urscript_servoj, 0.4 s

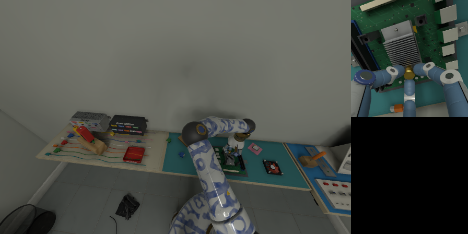R joints -53 68 -76 107 72 71 -110, 510 26 58, 0 1 -100, 47 88 0, 17, tips 0 -17 146, 16 7 146, -13 8 146. Torso joints 580. Base. Head 25 45. Camera 14 186 755, 64 30 -71, 42 -91 0
servoj([-0.9260, 1.1928, -1.3222, 1.8657, 1.2650, 1.2437, -1.9193])
rq_move(224)
set_thumb([0.000, -0.017, 0.146])
set_index([0.016, 0.007, 0.146])
set_middle([-0.013, 0.008, 0.146])
set_torso([0.580])
set_base([0.000, 0.000, 0.0000])
set_head([0.4378, 0.7868])

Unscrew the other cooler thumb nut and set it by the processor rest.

servoj([-0.9470, 1.2622, -1.3996, 1.8690, 1.3220, 1.3255, -1.0818])
rq_move(226)
set_thumb([0.000, -0.016, 0.146])
set_middle([-0.012, 0.008, 0.146])
set_base([0.000, 0.000, -0.0002])
